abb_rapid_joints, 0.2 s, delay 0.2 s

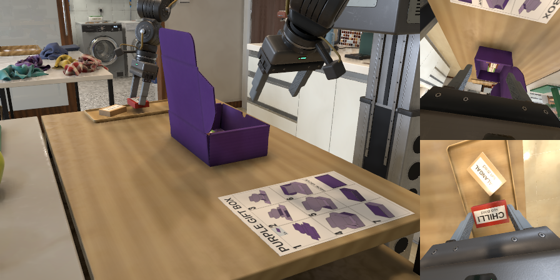R joints 90 37 -120 78 -48 -3 -53, 638 -349 44, 26 3 -97, 10 -99 0, 73. L joints 96 54 -106 102 -52 25 52, 516 259 182, -2 -57 -82, 100 -3 -1, 77. Torso joints 832. Base. Camera 939 903 351, -38 -86 -33, -91 41 0
T_ROB_R: MoveAbsJ [89.8,36.9,-120.2,77.9,-48.1,-3.2,-53.0], vmax, fine, tool0;
T_ROB_R: g_MoveTo 73.1;
T_ROB_L: MoveAbsJ [96.3,53.8,-106.1,101.6,-51.8,25.1,52.4], vmax, fine, tool0;
T_ROB_L: g_MoveTo 76.8;
Set_torso [831.7];
Set_base [0.0,0.0,0.0];

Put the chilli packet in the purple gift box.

T_ROB_R: MoveAbsJ [94.9,37.8,-117.3,94.2,-55.9,-9.4,-39.8], vmax, fine, tool0;
T_ROB_R: g_MoveTo 69.1;
T_ROB_L: MoveAbsJ [96.0,53.7,-106.3,101.3,-51.5,25.0,52.2], vmax, fine, tool0;
Set_torso [834.1];
Set_base [0.1,0.0,0.0];
